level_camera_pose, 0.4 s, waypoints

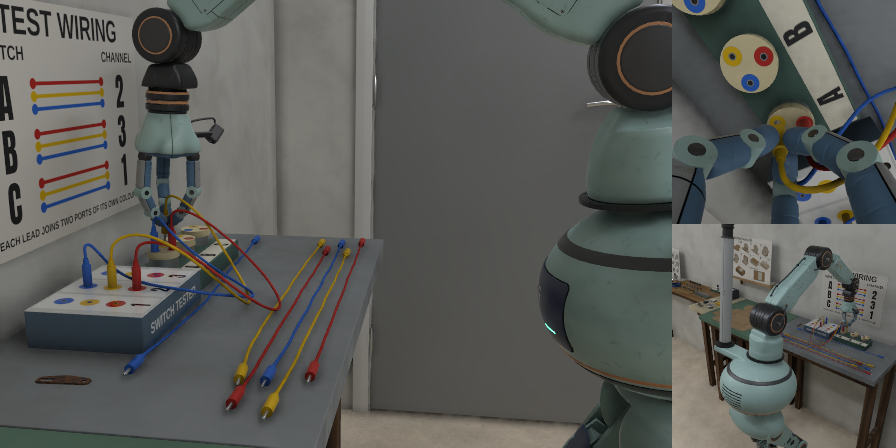R -245 205 981, -6 100 1, 37 3 -93, 4, tips 0 -13 146, 7 4 147, -9 6 146. Base. Camera 308, 0 22 98, 100 0 0
R439551495494600501537503407004t500500500i500500500m500500500 B500500500

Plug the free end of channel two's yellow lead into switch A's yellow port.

R438553494494600501537503407001t500514493i482489487m518489487
